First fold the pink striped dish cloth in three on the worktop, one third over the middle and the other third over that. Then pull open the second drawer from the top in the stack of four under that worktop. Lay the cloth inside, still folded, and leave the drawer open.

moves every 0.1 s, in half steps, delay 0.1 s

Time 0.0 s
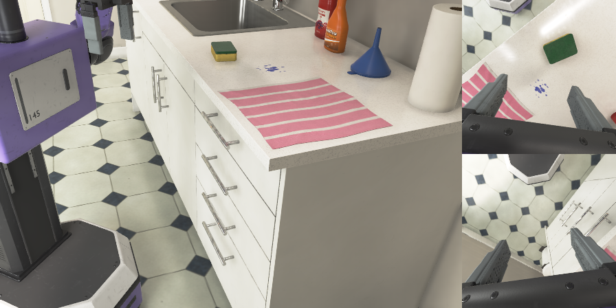C532 R440570469500600500541500591094e380540416 L502556550500600500541500591094e427535535

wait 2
L504508498502504502500
L509518495505512507500e510502503
L515534492509520511500e517506506
L521548488512532515500e525508509
L528562485514542520500e533512510
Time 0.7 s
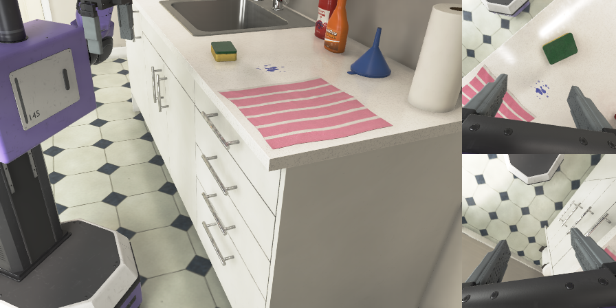C532 R440570469500600500541500591094e380540416 L503559549497600503547499588094e429536535

L534572482516552522500e539514510
L539582476517562526500e547518513
L543590470517572526500e551522513
L548594463517582528500e555528516
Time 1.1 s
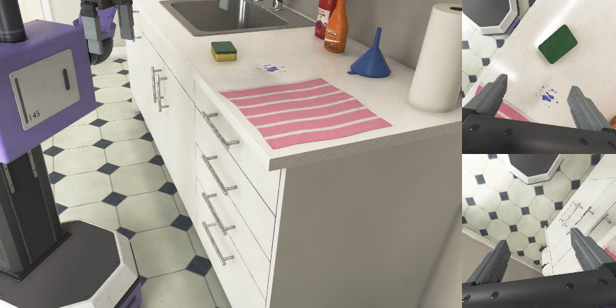C532 R440570469500600500541500591094e380540416 L507568547488598512566499575094e434538537

L553596457515590526500e556530518
L555592452511598525500e558534520
L560586448508602521500e558536522
L562578442504606519500e556540524
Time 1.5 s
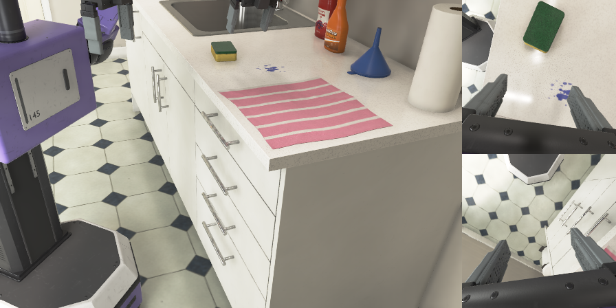C532 R441570469500600500541500591094e380540416 L516585540483594530595508530094e445544540

L569568437501608514500e553542528
L573556435497608510500e553542530
L577542436494606503500e549542531
L581526442492600497500e545540535
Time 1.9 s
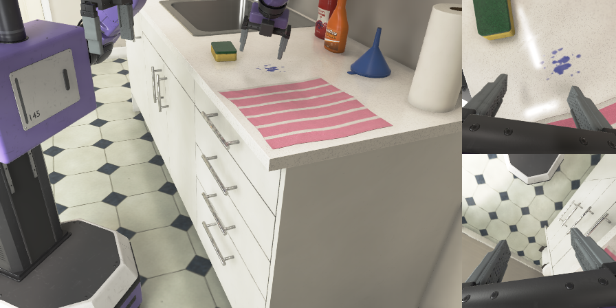C532 R441570469500600500541500591094e380540416 L525595532493592537597516480094e452549543

L582510448491594491500e540540536
L583496459491586487500e538540538
L584484471492578483500e534538538
L584476487494570481500e530536539
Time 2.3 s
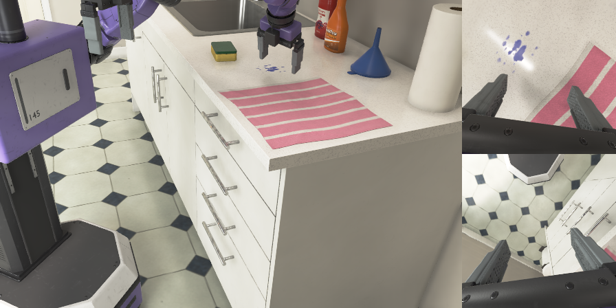C532 R440570469500600500541500591094e380540416 L540598522515594531570512430094e461558549

L582470501494560479500e526534537
L577466514496550477500e522530539
L570464524498542478500e518528536
L563466529500534480500e513526534
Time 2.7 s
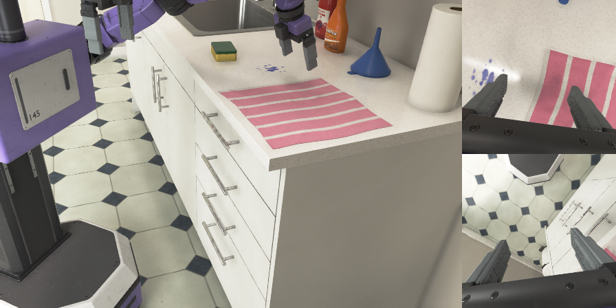C532 R441570469500600500541500591094e380540416 L552594522533592520544503410094e464563555

L553470532502526482500e511520527
L543476533502520484500e511516527
L533482528501514488500e506512521
L522486520501510492500e504508515
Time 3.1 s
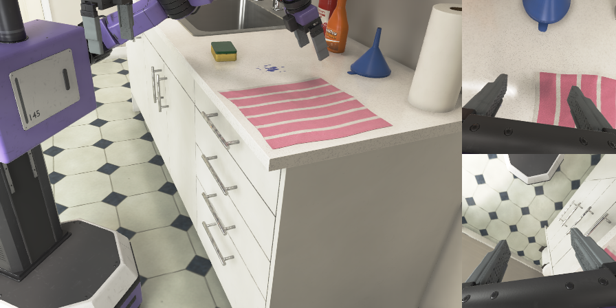C532 R441570469500600500541500591094e380540416 L560589527543589515532501405094e466565557

L513492511
L506496505
hold
hold
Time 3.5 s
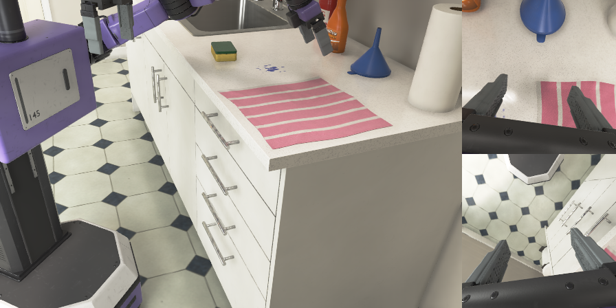C532 R440570469500600500541500591094e380540416 L563588529547587514528500404094e467567559

hold
R513504507498514496497 L500502500500500500497
R527508515497528492494 L500506500500500500495
R538512520497540490500 L500508500
R544514523497544488497 L500510500500500500497
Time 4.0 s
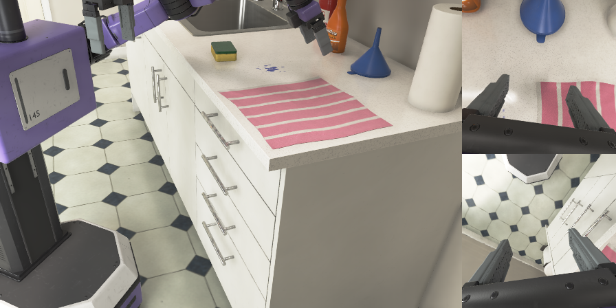C532 R442571470502600499546500589088e381540417 L563588529547587514528500404089e467567559

R544514523499546486500 L500508500
R544514525501546486497 L498508500500500500497
R544514525504546484500 L498508500
R544514525504546484497 L500508500
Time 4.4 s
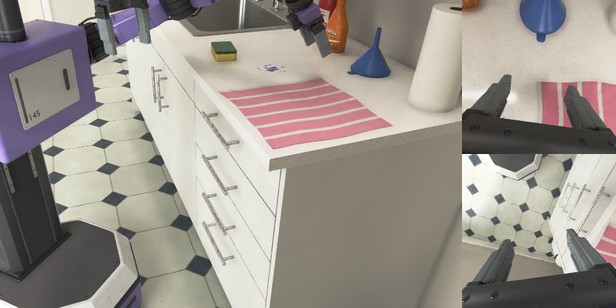C532 R450573474509600497568496573082e386540421 L563590529547587514528500404083e467567561

R544514525506544485500 L500508500
R544514525506544485497 L500508500500500500495
R544514525508544485500 L500508500
R544514525510544485497 L500508500500500500497
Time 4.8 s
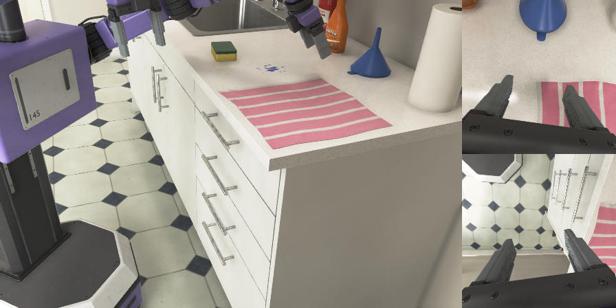C532 R456575477515599497582489557076e388541423 L563591529547587514528500404078e467567561

R546514525512544485500 L500510500
R546514525514544483497 L500510500
R544514525514544483500 L500508500
R544514525516544486497 L500508500500500500495
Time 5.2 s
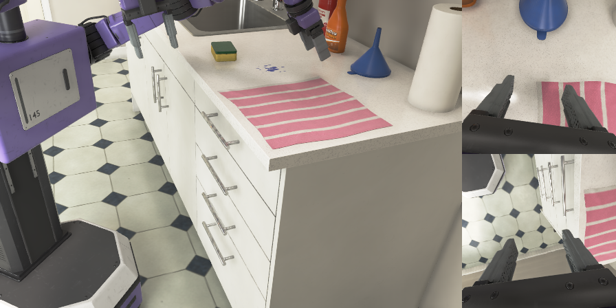C532 R464578482523597498593479531070e393543426 L563592529547587514528500404075e467568562

R544512525518544486500 L498508500
R544512525520544486497 L498508500500500500497
R544512525520542486500 L500508500
R543514527522542486497 L500508500
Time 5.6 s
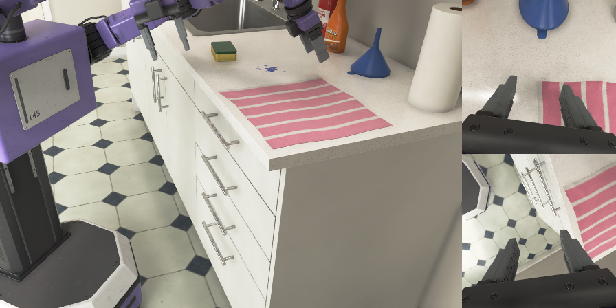C532 R471580486530595500595470506064e396545428 L563594529547587514528500404067e467568563

R543512527521542488500 L500508500
R545514527523542488497 L500510500500500500495
R543512527525542489500 L500510500
R543514527527540489497 L500510500500500500497
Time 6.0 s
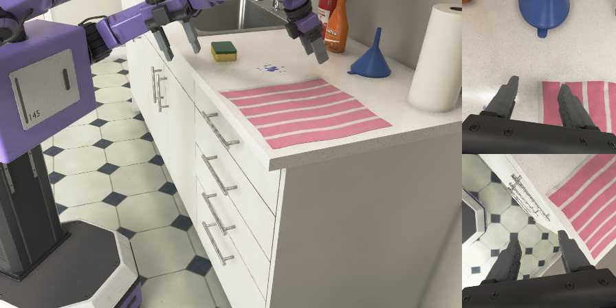C532 R478582490536593504592465480058e400547430 L563595529547587514528500404062e467568564

R543512527527540489500 L498508500
R543514527529540491500 L498508500
R543512527529540493500 L500508500
R543512527531538493494 L500508500500500500495
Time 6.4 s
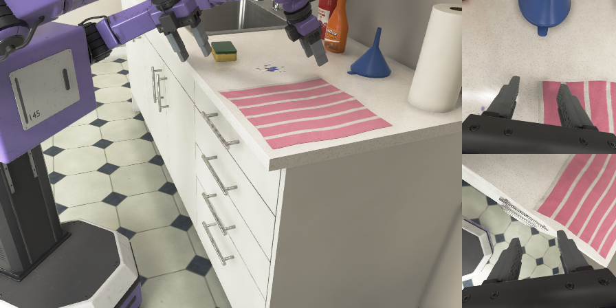C532 R484584494542590508584465459055e402549431 L563596529547587514528500404059e467568564

R543512527533538493500 L500508500
R543514527535538494500 L500508500500500500497
R543516527535538496500e519520508 L500508500
R543522529534536498497e519522510 L500508500
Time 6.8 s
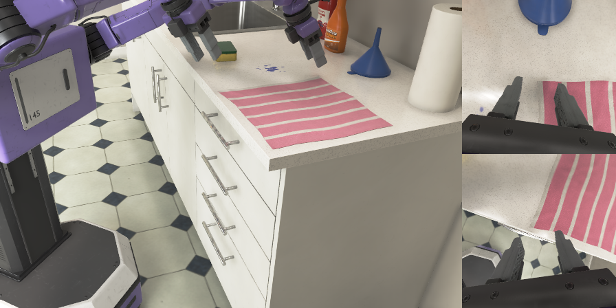C532 R491586498547587514572471436049e406553432 L563598529547587514528500404051e467569565

R545534529536536500500 L500508500
R545546531538534500500 L500508500500500500495
R547562531538534500500 L500508500
R545568531536532500500 L498508498
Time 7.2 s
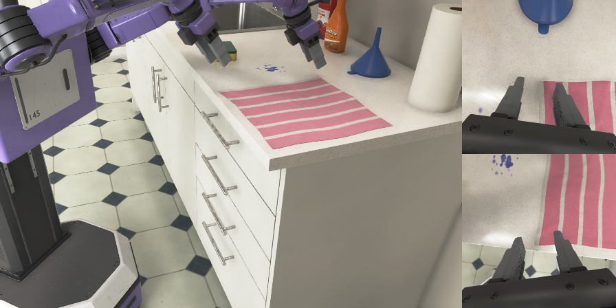C532 R498591502551584520557485419046e410557434 L563599529547587514528500404046e467569566

R534554522526524501500 L498506500
hold
R508512505
hold
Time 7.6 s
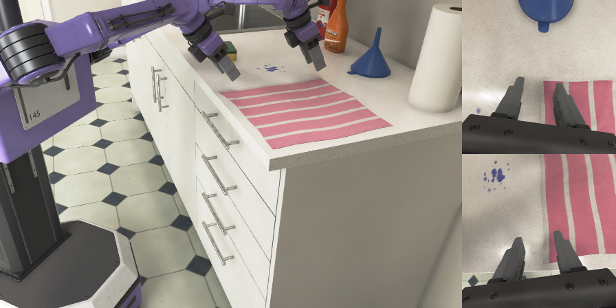C532 R504600506554580526544500410046e414564434 L563600529547587514528500404046e467569566

hold
R500500500
R500510502 L502512500
R498530504 L506530503
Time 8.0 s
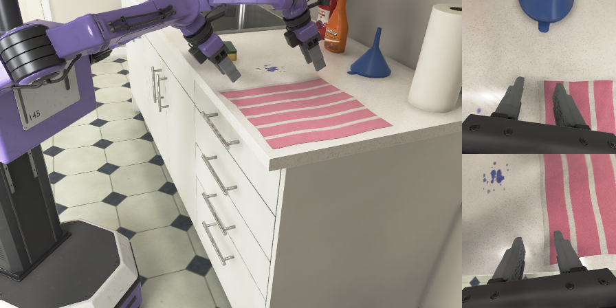C532 R504600507554580526544500410046e414564434 L563600529547587514528500404046e467569566

R498546504 L508546505
R500550502 L508550505
R500540502 L504540502
hold
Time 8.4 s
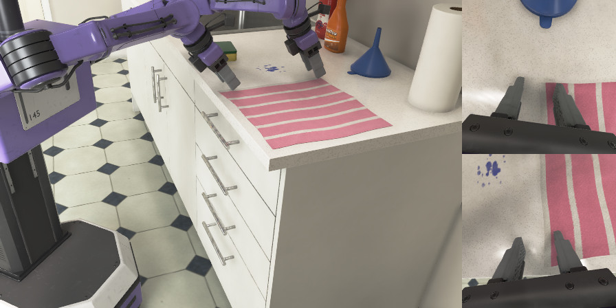C532 R504606507554580526544500410046e415565433 L564607530547587514528500404046e468571567

L498510500
hold
hold
L502506500
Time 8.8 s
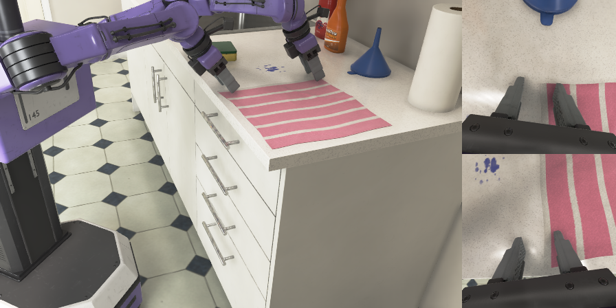C532 R504608507555580526544499410046e415566433 L563608530548587514528500404046e468572568

R502506498502500502496 L502506500500500500496
R505506494 L503506494
R507506491502500502496 L505506490502500500496
R509508487 L506506485502500502500
R510508485500500502496 L508506485502500502496
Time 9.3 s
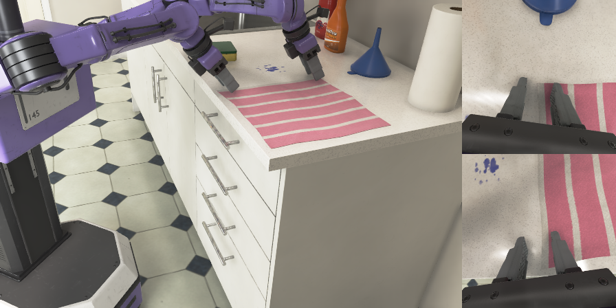C532 R504607507554580527544500410038e415567432 L564608529548587513528499404038e468572567

R510508483 L508508483
R510508483500500502496 L508508485500500500496
R510508485 L506508485
R510508485500500502496 L506508485500500500496
